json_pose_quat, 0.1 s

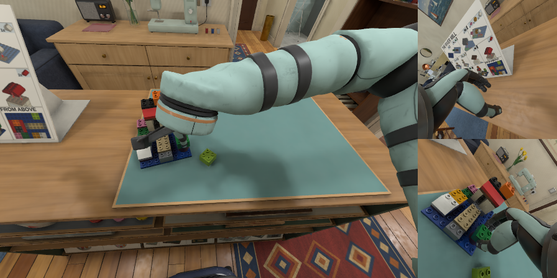R 498 6 51, -1 -4 -100, 98 17 -2, 25, tips 12 21 104, 17 59 105, 4 59 105. L 436 321 151, 0 0 -100, -77 -64 0, 44, tips 12 -11 104, 18 -67 105, 3 -67 105. Base. Head -9 32. Camera 249 -12 347, 63 -13 -77, -14 -99 5
{"right": {"position": [0.498, 0.006, 0.051], "rotation": [0.008, 0.643, 0.766, -0.017], "gripper": 0.025, "thumb": [0.012, 0.021, 0.104], "index": [0.017, 0.059, 0.105], "middle": [0.004, 0.059, 0.105]}, "left": {"position": [0.436, 0.321, 0.151], "rotation": [0.001, 0.905, -0.425, 0.001], "gripper": 0.044, "thumb": [0.012, -0.011, 0.104], "index": [0.018, -0.067, 0.105], "middle": [0.003, -0.067, 0.105]}, "base": [0.000, 0.000, 0.000], "head": [-0.149, 0.551]}

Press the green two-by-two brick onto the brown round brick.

{"right": {"position": [0.498, 0.006, 0.045], "rotation": [0.007, 0.644, 0.765, -0.020], "gripper": 0.011, "thumb": [0.016, 0.048, 0.093], "index": [0.017, 0.041, 0.100], "middle": [0.004, 0.048, 0.101]}, "left": {"position": [0.437, 0.322, 0.151], "index": [0.018, -0.068, 0.105]}}
